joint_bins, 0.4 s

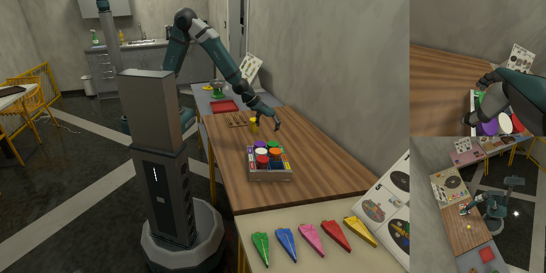R joints 83 15 130 -4 19, 143 -476 151, 20 -4 -98, -15 -99 1, 74, tips 15 2 124, 21 91 126, 4 91 126. Torso joints 641. Base. Camera -888 -645 691, 78 38 -50, 41 -91 -6

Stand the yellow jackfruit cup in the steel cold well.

93 119 141 125 122 197 128 128 128 128 128 128 128 128 128 128 128 128 128
